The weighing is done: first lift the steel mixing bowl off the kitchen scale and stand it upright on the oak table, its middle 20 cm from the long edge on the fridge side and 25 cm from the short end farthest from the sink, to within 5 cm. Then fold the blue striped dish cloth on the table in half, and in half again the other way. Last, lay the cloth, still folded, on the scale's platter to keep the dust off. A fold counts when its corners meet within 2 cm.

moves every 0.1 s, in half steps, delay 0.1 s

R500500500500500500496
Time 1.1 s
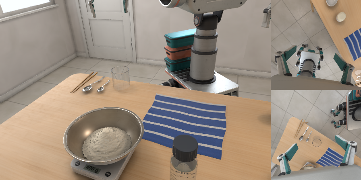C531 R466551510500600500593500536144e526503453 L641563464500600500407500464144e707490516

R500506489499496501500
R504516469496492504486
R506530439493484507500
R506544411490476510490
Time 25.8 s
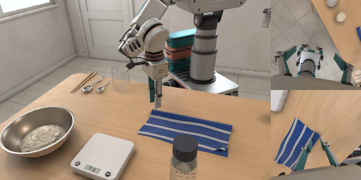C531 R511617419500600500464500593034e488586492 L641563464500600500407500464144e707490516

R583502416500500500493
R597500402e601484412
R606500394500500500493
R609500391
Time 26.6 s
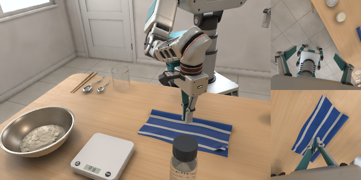C531 R538617390500600502464499593006e520579467 L641563464500600500407500464144e707489516

R600510405
R583526421
R562542441
R543552461
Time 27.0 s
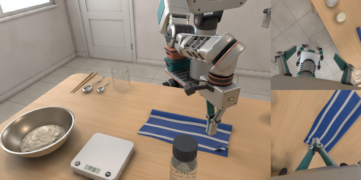C531 R553618375500600502464498593000e543564457 L641563464500600500407500464144e707489516

R529556475
R517554486
R510546493e509462492
R504532496
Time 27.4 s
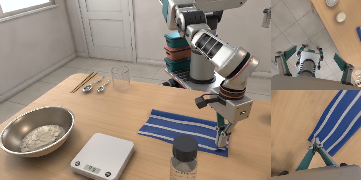C531 R559626370500600501464499593000e550553453 L641563464500600500407500464144e707490516

hold
hold
R500500500e501512501
R499480501e501538510
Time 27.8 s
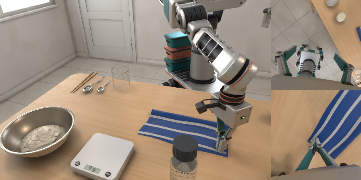C531 R559630370500600500464500593000e550549452 L641563464500600500407500464144e707489516

R496456504e500554514
R490434510
R481428521500500500510
R461446540501500499508
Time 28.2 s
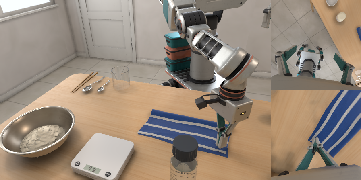C531 R559624370500600500464500593000e550556454 L641563464500600500407500464144e707490516

R443466559501500499512
R426486579
R414496593501500499510e380598557
R407502600e360582562
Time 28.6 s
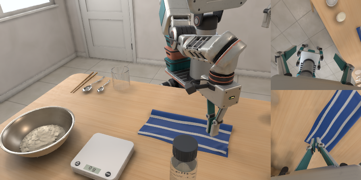C531 R551617377500600499464501593006e542571460 L641563464500600500407500464144e707490516

R403504604503498500506
R403504607
R403504607504498499506
R401504605
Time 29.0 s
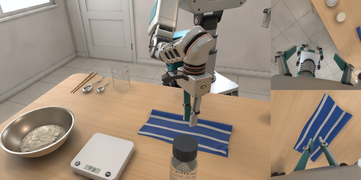C531 R536617393500600498464502593024e520584470 L641563464500600500407500464144e707490516

R400504604504500499505
R404504597
R412504590
R426502573
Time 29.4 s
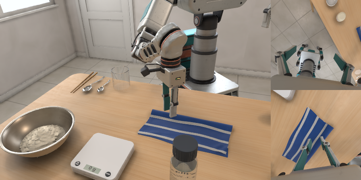C531 R521618409500600498464502593036e500588484 L641563464500600500407500464144e707490516

R443502557
R464500534
R480500519503500500503
hold
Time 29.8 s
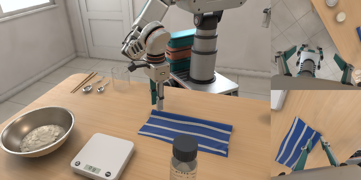C531 R512619419500600499464501593036e490589493 L641563464500600500407500464144e707490516

hold
hold
hold
hold
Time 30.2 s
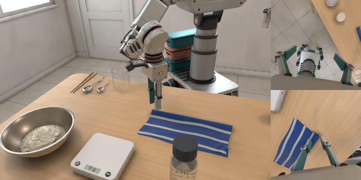C531 R511618420500600500464500593039e489588494 L641563464500600500407500464144e707489516

hold
R500520500
R500538500500502500500
R500550500
R500548500
R500542500e522524512
